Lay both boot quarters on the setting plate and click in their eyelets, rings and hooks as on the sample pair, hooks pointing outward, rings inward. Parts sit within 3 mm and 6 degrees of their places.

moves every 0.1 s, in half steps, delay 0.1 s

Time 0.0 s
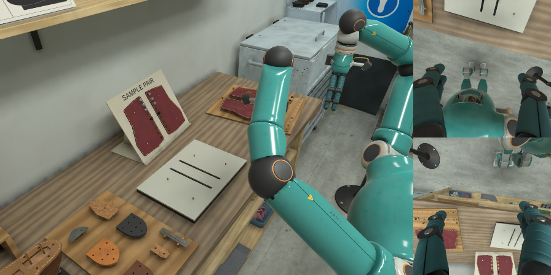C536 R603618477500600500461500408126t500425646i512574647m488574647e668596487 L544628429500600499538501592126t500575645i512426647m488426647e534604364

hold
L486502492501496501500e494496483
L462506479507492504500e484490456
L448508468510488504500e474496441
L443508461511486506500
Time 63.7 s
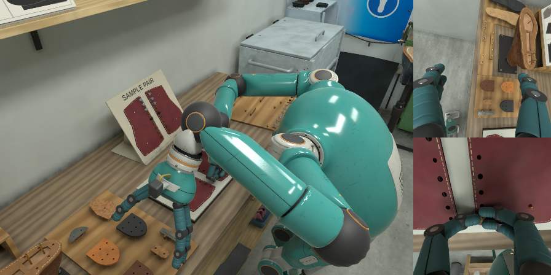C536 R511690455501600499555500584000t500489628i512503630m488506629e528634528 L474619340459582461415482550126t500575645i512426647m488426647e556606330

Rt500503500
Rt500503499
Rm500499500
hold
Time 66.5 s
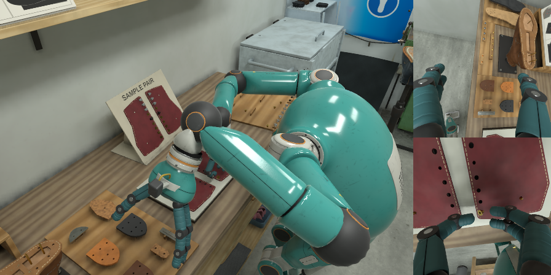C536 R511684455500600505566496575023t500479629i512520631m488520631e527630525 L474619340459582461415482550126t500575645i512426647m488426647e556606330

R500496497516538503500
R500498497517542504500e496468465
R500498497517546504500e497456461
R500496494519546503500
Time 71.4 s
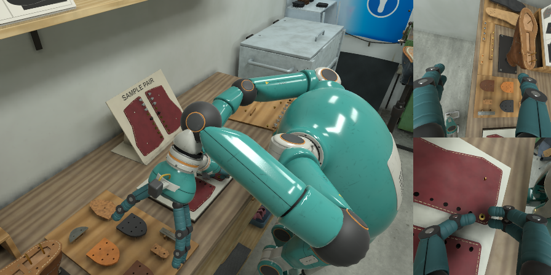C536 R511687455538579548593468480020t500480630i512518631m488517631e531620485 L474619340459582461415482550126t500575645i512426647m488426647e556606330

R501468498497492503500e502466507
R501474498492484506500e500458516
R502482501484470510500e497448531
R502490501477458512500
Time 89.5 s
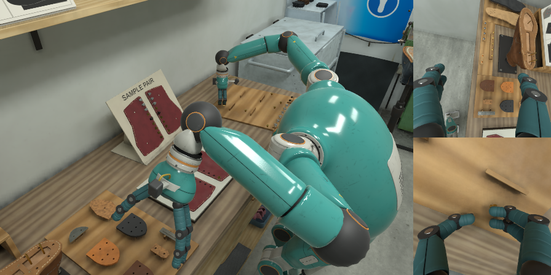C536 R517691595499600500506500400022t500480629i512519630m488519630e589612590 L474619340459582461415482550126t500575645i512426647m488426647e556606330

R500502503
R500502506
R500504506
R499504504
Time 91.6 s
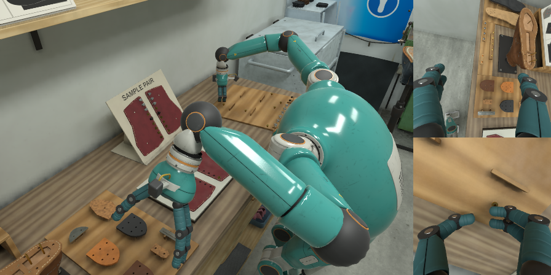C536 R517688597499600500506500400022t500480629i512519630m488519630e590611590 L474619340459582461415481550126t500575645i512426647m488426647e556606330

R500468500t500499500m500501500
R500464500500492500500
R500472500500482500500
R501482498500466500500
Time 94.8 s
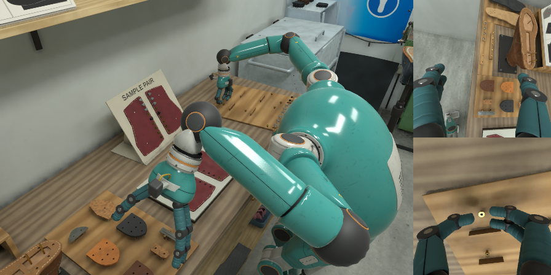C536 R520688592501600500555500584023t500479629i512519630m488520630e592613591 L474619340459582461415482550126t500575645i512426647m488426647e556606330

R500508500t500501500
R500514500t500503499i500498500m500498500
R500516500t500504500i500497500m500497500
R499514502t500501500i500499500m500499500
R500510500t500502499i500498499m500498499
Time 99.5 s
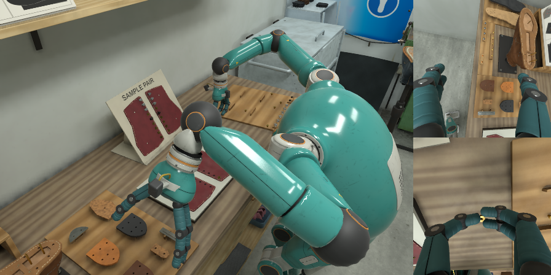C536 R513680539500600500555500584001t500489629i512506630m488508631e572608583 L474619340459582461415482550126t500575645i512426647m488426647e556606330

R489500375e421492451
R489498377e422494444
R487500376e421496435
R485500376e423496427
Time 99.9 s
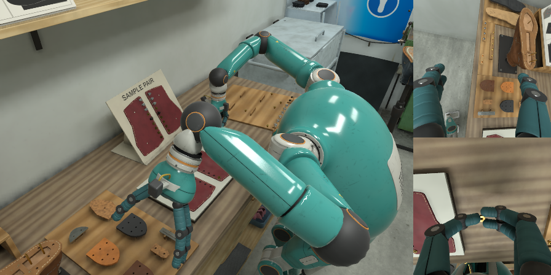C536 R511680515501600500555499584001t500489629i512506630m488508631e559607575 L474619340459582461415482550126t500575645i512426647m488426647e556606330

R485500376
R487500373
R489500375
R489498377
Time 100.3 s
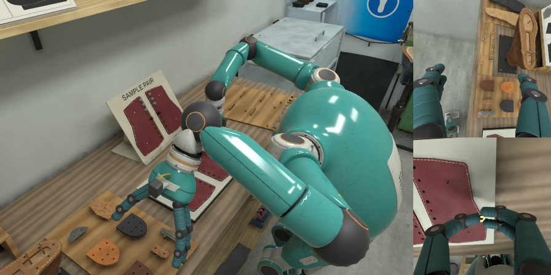C536 R508680485501600500555499584001t500489629i512506630m488508631e538607551 L474619340459582461415482550126t500575645i512426647m488426647e556606330

R488498379
R487500376e461500388
R489500377
R489506393
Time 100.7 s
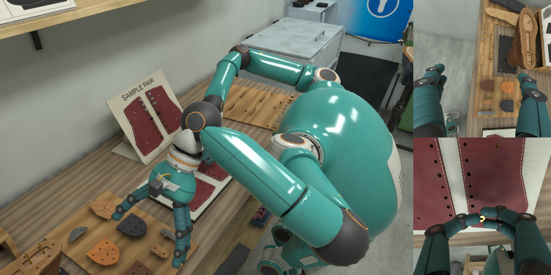C536 R505680461501600500555499584001t500489629i512506630m488508631e531607533 L474619340459582461415482550126t500575645i512426647m488426647e556606330

R490512413
R493522444
R496530468
R498528487
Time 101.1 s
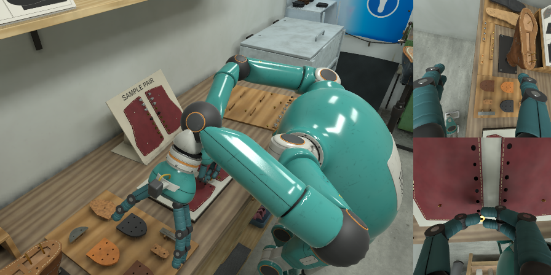C536 R503684444501600500555499584001t500489629i512506630m488508631e527612513 L474619340459582461415482550126t500575645i512426647m488426647e556606330

R498520496
R500514500
R500508500
R499504502
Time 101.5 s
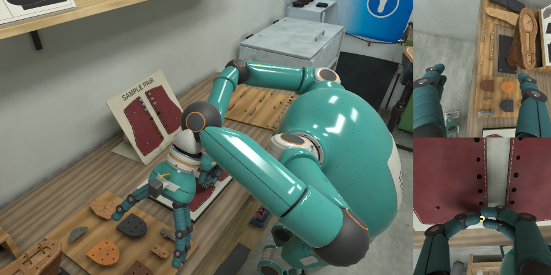C536 R503687444501600500555500584001t500489629i512506630m488508631e527613513 L474619340459582461415482550126t500575645i512426647m488426647e556606330

Rt500501500m500497498
hold
R500500500
hold
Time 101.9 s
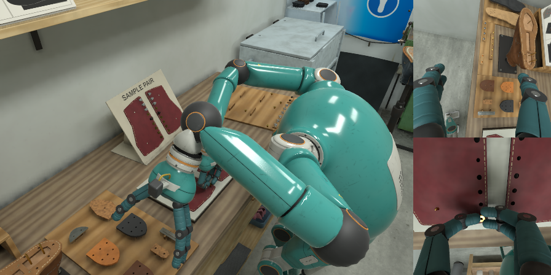C536 R503688444501600500555500584001t500489630i512506630m488508631e527614513 L474619340459582461415481550126t500575645i512426647m488426647e556606330

hold
R501502498t500503498i500499499m500497498
R501504498
R502506501t500504498m500496498
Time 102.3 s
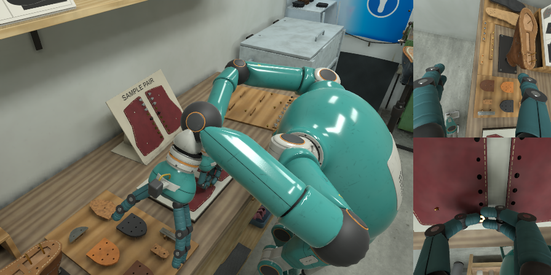C536 R503688444501600500555500584001t500489630i512506630m488508630e527614513 L474619340459582461415481550126t500575645i512426647m488426647e556606330

R502506501i500499500
R500504500
R500504500
R500504500
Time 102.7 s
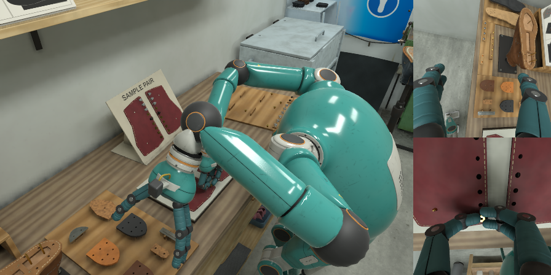C536 R503689444501600500555500584000t500489630i512505629m488508631e527614513 L474619340459582461415482550126t500575645i512426647m488426647e556606330

hold
hold
hold
R500504500
R500506500t500502499m500497499
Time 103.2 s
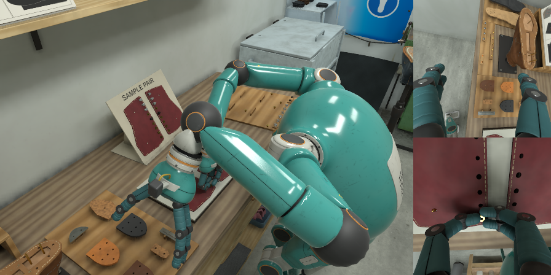C536 R503690444501600500555500584000t500489630i512505629m488508631e527615513 L474619340459582461415482550126t500575645i512426647m488426647e556606330

Rt500501500m500499500
Rt500499500i500501500m500501500
Rt500497500i500503500m500502500
Rt500496500i500504500m500504500
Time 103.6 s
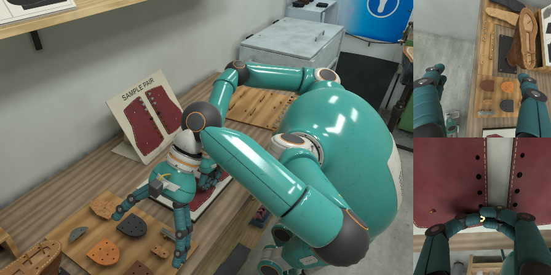C536 R503690444501600500555500584001t500489630i512505629m488508631e527615513 L474619340459582461415482550126t500575645i512426647m488426647e556606330

Rt500495500i500505500m500505500
Rt500496500i500507501m500505500
Rt500496500i500506501
Rt500498500
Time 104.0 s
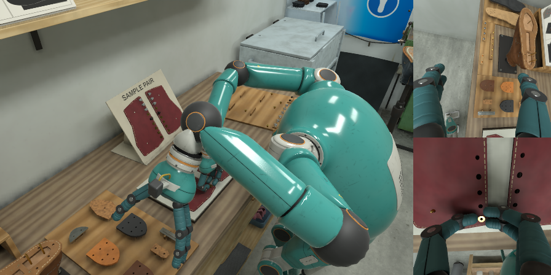C536 R503690444501600500555500584011t500484630i512511630m488513631e527615513 L474619340459582461415482550126t500575645i512426647m488426647e556606330

hold
Rt500501500i500501500
R500498500t500502500
R500496500t500506500i500496500m500495500
Ri500495500
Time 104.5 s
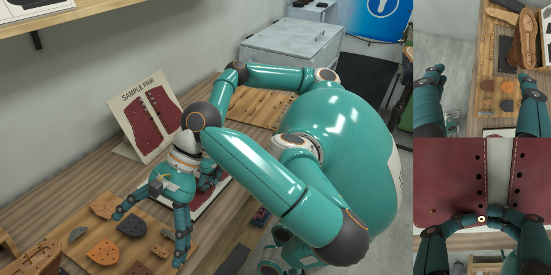C536 R503690444501600500555500584013t500484629i512514630m488514631e527615513 L474619340459582461415482550126t500575645i512426647m488426647e556606330

Rt500505500m500495500
Rt500501500i500495500m500494500
Rt500499500i500495500m500495500
Ri500495500m500499499
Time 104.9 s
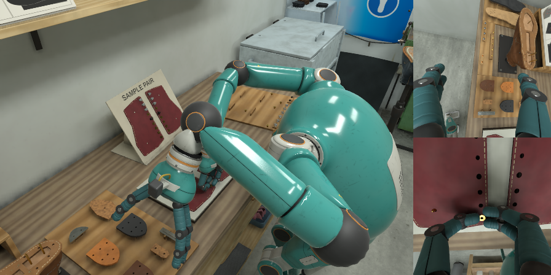C536 R503690444501600500555500584004t500487630i512507631m488509632e527615513 L474619340459582461415481550126t500575645i512426647m488426647e556606330

Rt500502498i500500499m500499498
Rt500505498i500500499m500498498
Rt500504498
R500504500m500496498
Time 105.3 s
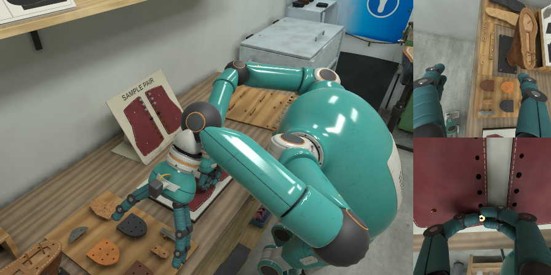C536 R503690444501600500555500584003t500488630i512506630m488509631e527615513 L474619340459582461415482550126t500575645i512426647m488426647e556606330

R500508500t500504498
R500510500m500495498
R502514501
R502514501
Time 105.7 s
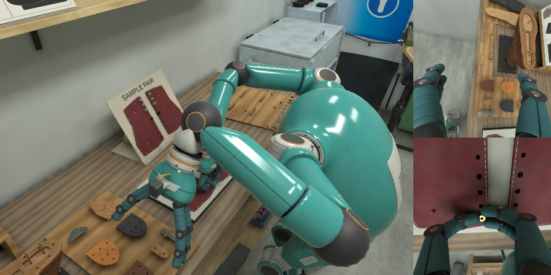C536 R503690443501600499555500584003t500488629i512506630m488510631e527615513 L474619340459582461415481550126t500575645i512426647m488426647e556606330

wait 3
R502506501
R502500501
R502496501
R500494500
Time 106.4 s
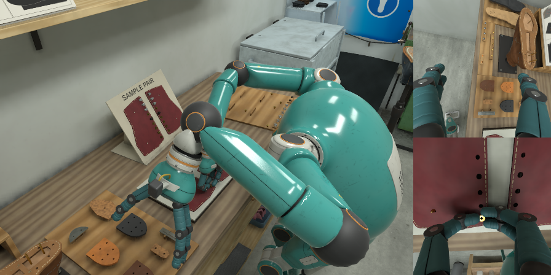C536 R503690444501600500555500584003t500488630i512506630m488509631e527615513 L474619340459582461415482550126t500575645i512426647m488426647e556606330

R500494500
R500496500
hold
hold
hold
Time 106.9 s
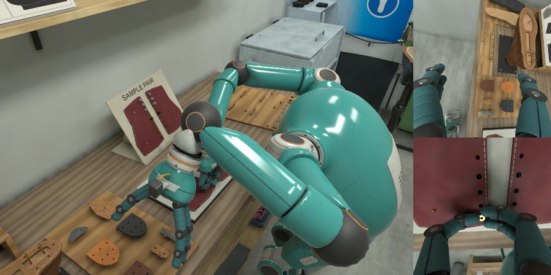C536 R503689444501600500555500584002t500488630i512506630m488509631e527614513 L474619340459582461415481550126t500575645i512426647m488426647e556606330

R502502501
R502504501
R500506500
Rt500503499m500496498
Rt500501499m500499499
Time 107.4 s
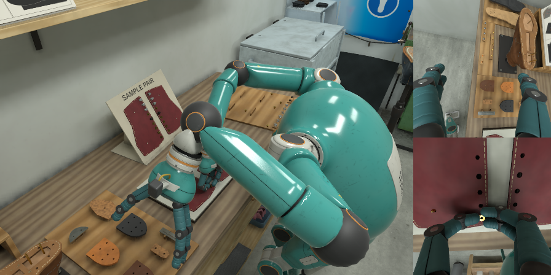C536 R503690444501600500555500584002t500488630i512506630m488509632e527615513 L474619340459582461415481550126t500575645i512426647m488426647e556606330

Rt500499500i500501500m500501500
Rt500497500i500503500m500502500
Rt500496500i500504500m500504500
Rt500495500i500505500m500505500
Rt500495500i500508501m500507500
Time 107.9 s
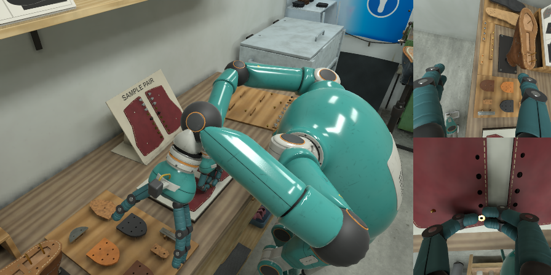C536 R503690444501600500555500584008t500485630i512509630m488511631e527615513 L474619340459582461415481550126t500575645i512426647m488426647e556606330

Ri500507501
Rm500503499
hold
hold
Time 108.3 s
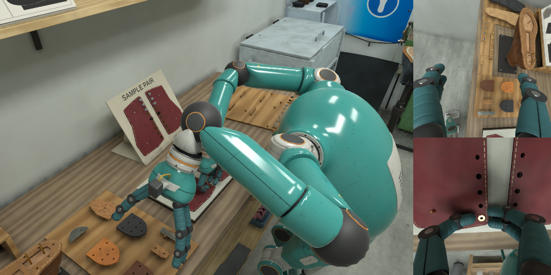C536 R503690444501600500555500584018t500481630i512516631m488517631e527615513 L474619340459582461415482550126t500575645i512426647m488426647e556606330

R500494500t500501500i500501500
R500486500
R500472500
R502460501
R502456501
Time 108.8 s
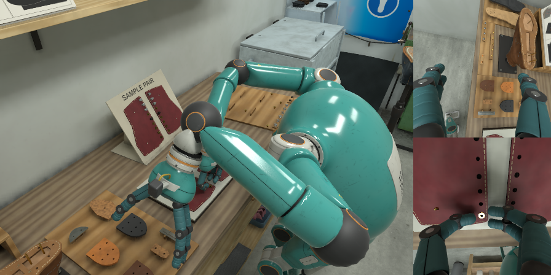C536 R503686444501600500555500584018t500481630i512517631m488517630e527612513 L474619340459582461415482550126t500575645i512426647m488426647e556606330

R500462500
R500472500
R500482500
hold
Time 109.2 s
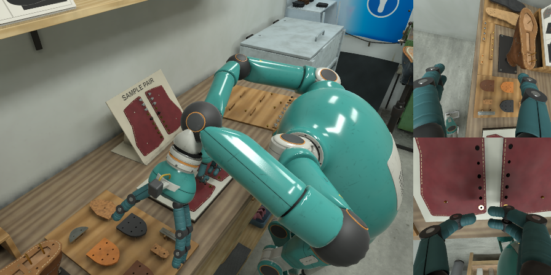C536 R503678444501600500555500584018t500482630i512517631m488517630e528608514 L474619340459582461415482550126t500575645i512426647m488426647e556606330

hold
hold
B500502497
B499506489
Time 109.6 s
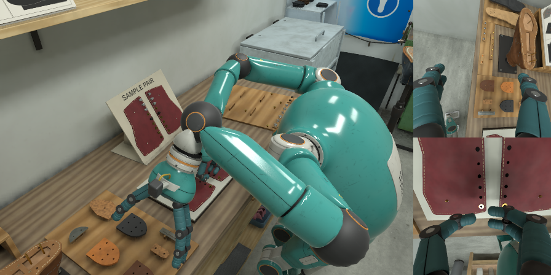C536 R503678444501600500555500584018t500482630i512517631m488517630e528608514 L474619340459582461415482550126t500575645i512426647m488426647e556606330

B498513477
B498520466
B498526456
B497530449
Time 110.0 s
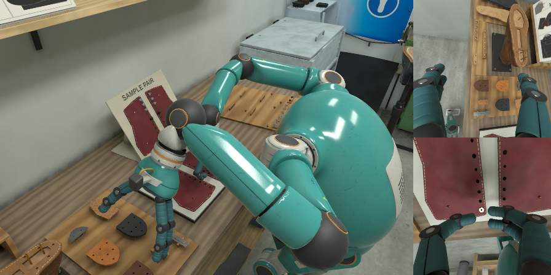C536 R501678445500600499561500579018t500482630i512517631m488517630e530608513 L464619344456582464420481557126t500575645i512426647m488426647e547606329

B497532444
B497534440
B497533441
B498532444
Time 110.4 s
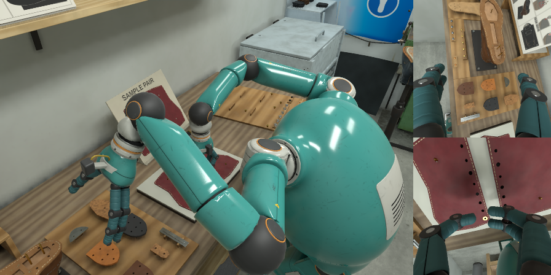C536 R496678449500600499574500567018t500482630i512517631m488517630e536608511 L441619356450582472431482570126t500575645i512426647m488426647e521606326

B498529450
B498524458
B498519467
B499512478
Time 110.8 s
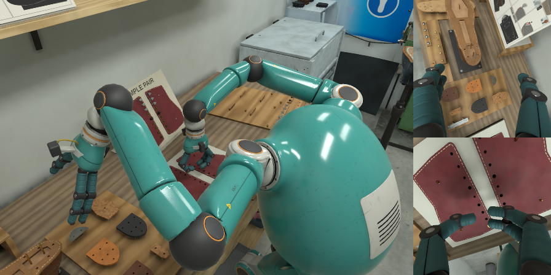C536 R491678453501600499583500556018t500482630i512517631m488517630e541608509 L424619369447582480441482579126t500575645i512426647m488426647e498606328

B499505489
hold
hold
hold
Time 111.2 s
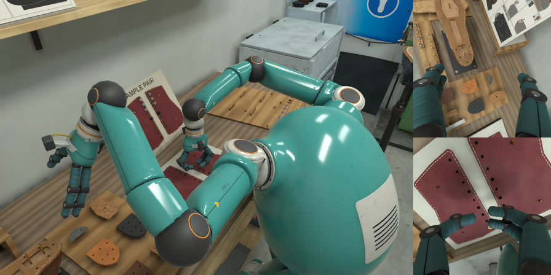C536 R491678455500600499585500553018t500482630i512517631m488517630e542608508 L422619372446582481444482580126t500575645i512426647m488426647e492606329

R498500499
hold
hold
hold
Re498520506
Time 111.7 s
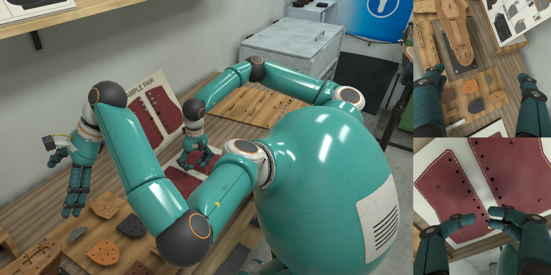C536 R491678454500600499584500553018t500482630i512517631m488517630e542608508 L421619372446582481444482581126t500575645i512426647m488426647e492606329

Re495542509
Re497552512
Re496552507
Re497538503
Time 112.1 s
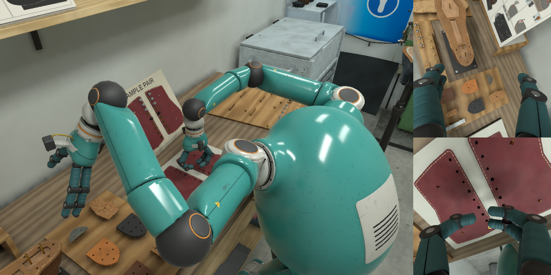C536 R491678454500600499585500553018t500482630i512517631m488517630e542616509 L421619372446582481444482580126t500575645i512426647m488426647e492606329

hold
hold
R509502513500498500500
R521506529500496500500t500497500i500503500m500503500
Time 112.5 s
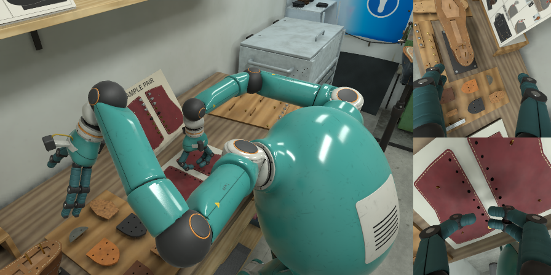C536 R491678454500600499585500553018t500482630i512517631m488517630e541620510 L421619372446582481444481580126t500575645i512426647m488426647e492607329

R538508550500494500500
R552508571500492500500
R563506587500490500500
R569502595500488500500
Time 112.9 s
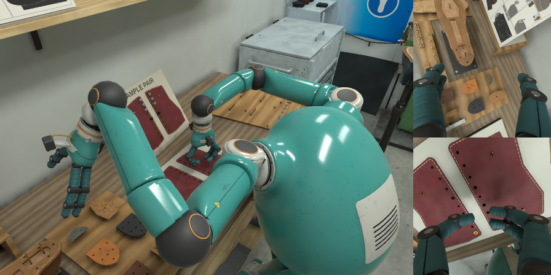C536 R500679467500600499582500558023t500479630i512520631m488519630e552622526 L421619372446582481444481581126t500575645i512426647m488426647e492607329

R570500597501486498500
R571500600501486498500
R570500597501488498500
R572502598501488498500
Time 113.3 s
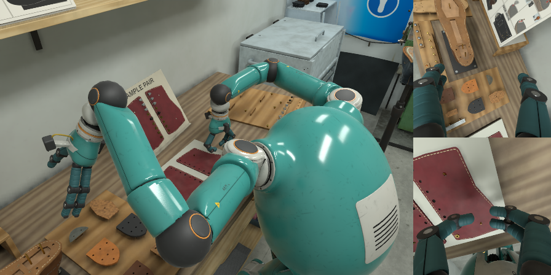C536 R514680486500600499576501565024t500479630i512520631m488520630e566622540 L421619372446582481444481581126t500575645i512426647m488426647e492607329

R570500595500488500500
R572498598500488500500
R576498597501488498500
R579500595501488498500
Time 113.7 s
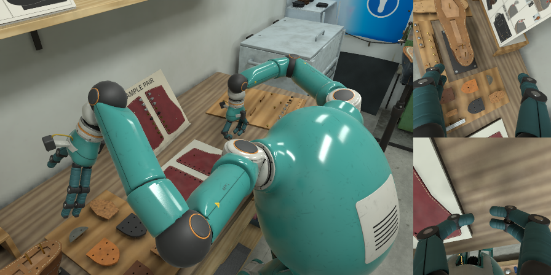C536 R530679507499600499570501571024t500479630i512520631m488520630e590623552 L421619372446582481444481581126t500575645i512426647m488426647e492607329

R579502594500486500500e621488514
R580502590500486500500e620482503
R584500583501488498500
R590500578502488499500
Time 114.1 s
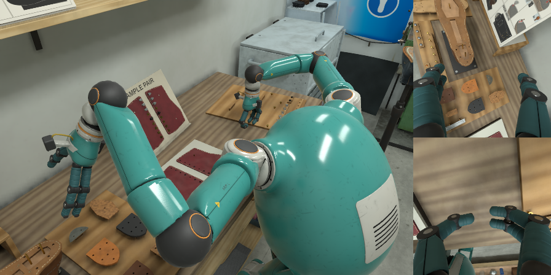C536 R549679529499600499562501579024t500479630i512520631m488520630e623620555 L421619372446582481444481580126t500575645i512426647m488426647e492606329

R582508563502490501500
R567516548500492500500
R547526532501494498500
R528530518501496498500
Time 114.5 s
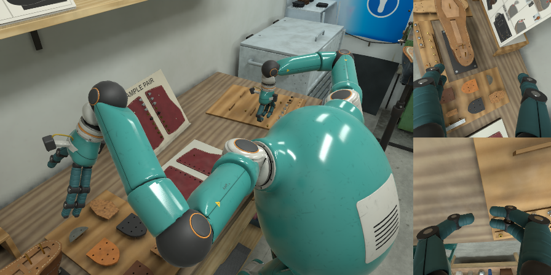C536 R565681541499600500556501583024t500479630i512520631m488520630e639618551 L421619372446582481444481581126t500575645i512426647m488426647e492606329

R514528508500498500500
R503522503
R500514500
R500508500
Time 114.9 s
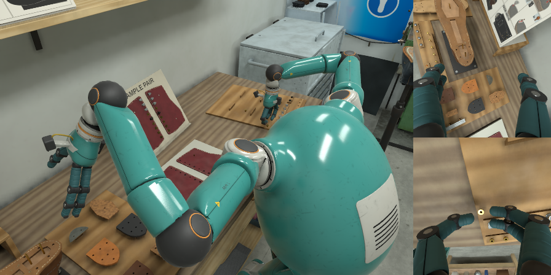C536 R569687544499600500555501584024t500479630i512520631m488520630e642619550 L421619372446582481444481580126t500575645i512426647m488426647e492606329

R499504502
hold
hold
hold
R498508499t500503499i500499499
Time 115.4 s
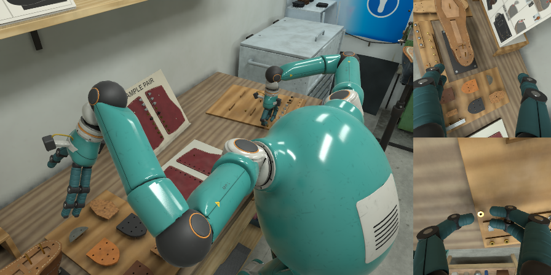C536 R569688544500600500555500584024t500479630i512520631m488520630e642620550 L421619372446582481444482580126t500575645i512426647m488426647e492606329

R496514499t500505498i500497499m500498499
R496516499t500502500i500499500m500499500
R496514499t500502499i500498499m500498499
R498510499t500502499
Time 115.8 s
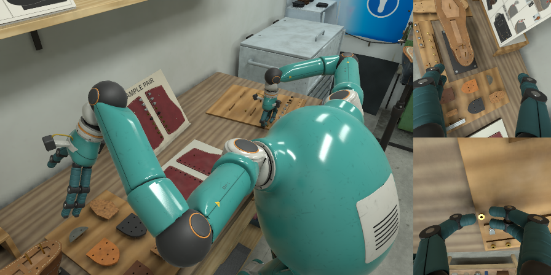C536 R568691544500600500555500584019t500482629i512518630m488519630e642621550 L421619372446582481444482581126t500575645i512426647m488426647e492606329

R500506500m500498499
Ri500499500
Rt500500501i500498501m500498501
Ri500500501m500500501
